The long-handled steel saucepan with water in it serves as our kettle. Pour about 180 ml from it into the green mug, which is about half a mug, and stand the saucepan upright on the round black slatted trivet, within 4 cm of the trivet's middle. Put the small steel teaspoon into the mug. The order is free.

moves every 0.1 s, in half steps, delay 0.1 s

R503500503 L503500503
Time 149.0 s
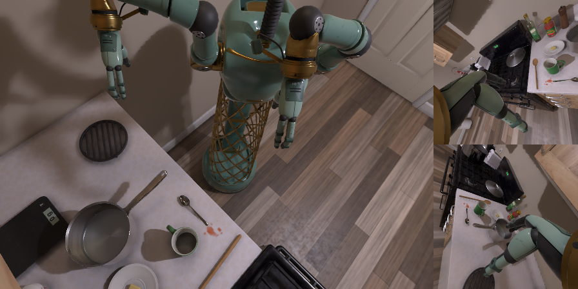C564 R450621350500600500500500400081t513490603i518589604m503589605e498592371 L540615317500600500500500600081t513510603i518411604m503411605e585597363

Rt506503501i500503499m500501500
Rt531522501i501508497m500508499
Rt549548489i503521488m500519496
Rt543570472i504527481m500530487
Rt510576460i504523481m500529483
Rt487556468i502514486m500516489
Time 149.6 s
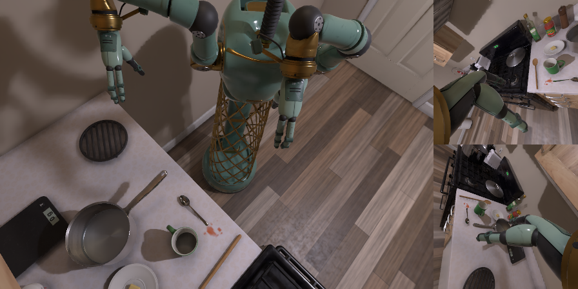C564 R450621350500600500500500400065t562531595i520608594m503608601e498592371 L540615317500600500500500600081t513510603i518411604m503411605e585597364

Rt484528484i501504496m500509492
Rt491508497i500499501m500503497
Rt497501500i499483510m501493505
Rt501498501i498464511m501470513
Rt501498502i498456502m501453508
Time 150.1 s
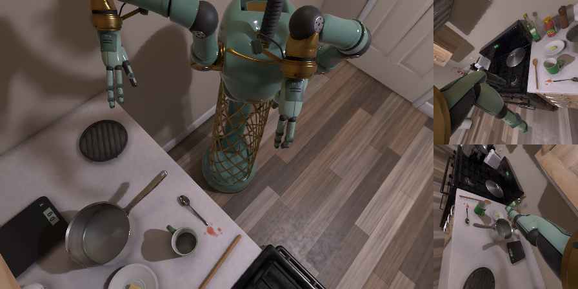C564 R450621350500600500500500400023t552584565i522614588m503625589e498592371 L540615317500600500500500600081t513510603i518411604m503411605e585597364

Rt502498502i498467494m500455498
hold
Rt498500500
Rt500499500
Rt501499500
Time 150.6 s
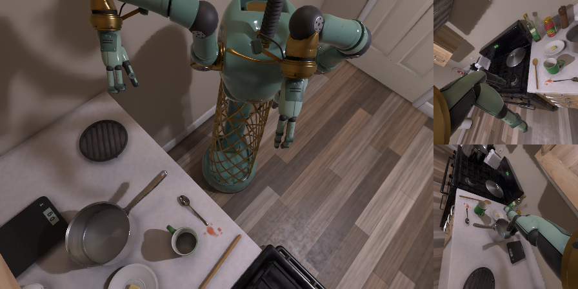C564 R450621350500600500500500400000t553582567i519568589m504572594e498592371 L540615317500600500500500600081t513510603i518411604m503411605e585597364

R503508499496498498500
R501524494493494497500
R499546487488488492500
R498568479483482488500
R496582474480478487500
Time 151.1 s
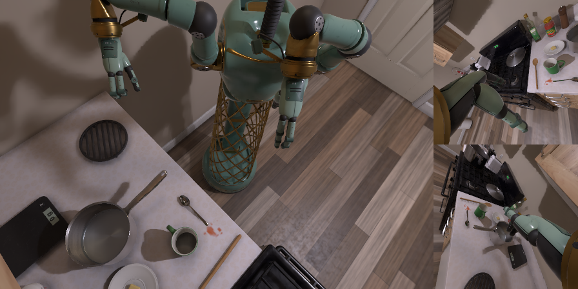C564 R450626348503600495505495400000t554581567i519568588m504571593e497593370 L540615317500600500500500600081t513510603i518411604m503411605e584597364

R497586472480476487500
R497586472480476487500
R497586472478476486500
R497586472477476488500
R499586473477478488500
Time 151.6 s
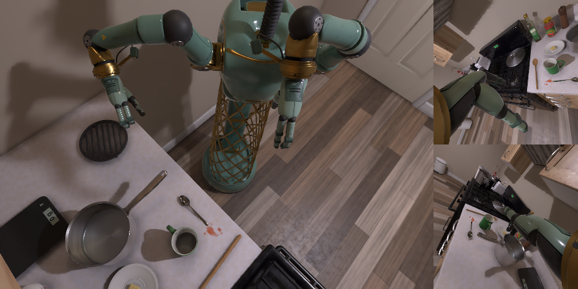C564 R449650339520596479524474407000t554581567i519568588m504571593e482597368 L539615317500600500500500600081t513510603i518411604m503411605e585597363

R498586471478478486500
R498588471480478487500
R497588472480478487500
R499586473482478487500
R503582477484484491500
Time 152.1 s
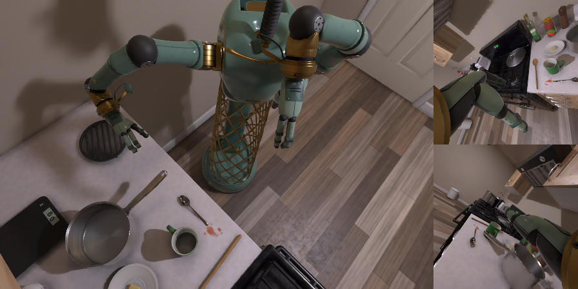C564 R448674330539586467538452421000t554581567i519568588m504571593e460614365 L540615317500600500500500600081t513510603i518411604m503411605e585597364

R510576483489492495500
R517572486496496500500
R520568489
R518556493
R513540495
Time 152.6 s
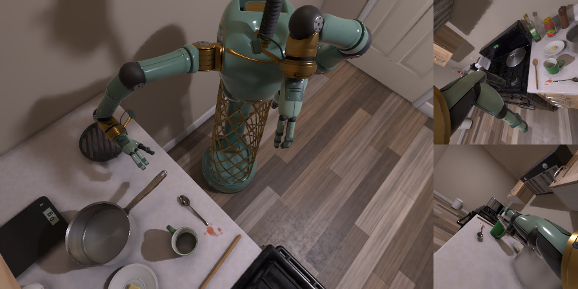C564 R451695324547581464543443429000t554581567i519568588m504571593e452633364 L540615317500600500500500600081t513510603i518411604m503411605e585597364

R508522497500500500500
R504508502
R503500503
hold
hold
